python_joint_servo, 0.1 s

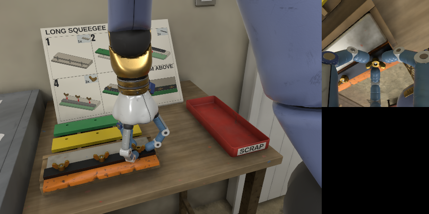R joints -22 24 -29 123 19 38 151, 435 -21 51, 0 0 -100, -99 -15 0, 26, tips 0 -20 133, 18 10 133, -19 11 133. Torso joints 531. Base. Camera 57 170 381, 74 -49 -46, -57 -82 -2
arm.servo_j([-0.384, 0.411, -0.512, 2.145, 0.332, 0.659, 2.635])
arm.gripper.move(0.026)
arm.move_thumb(0.000, -0.020, 0.133)
arm.move_index(0.018, 0.010, 0.133)
arm.move_middle(-0.019, 0.011, 0.133)
torso.move(0.531)
base.move(0.000, 0.000, 0.000)

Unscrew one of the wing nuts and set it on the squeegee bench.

arm.servo_j([-0.387, 0.411, -0.515, 2.145, 0.331, 0.658, 2.643])
arm.gripper.move(0.013)
arm.move_thumb(0.000, -0.015, 0.133)
arm.move_index(0.014, 0.008, 0.133)
arm.move_middle(-0.011, 0.007, 0.133)
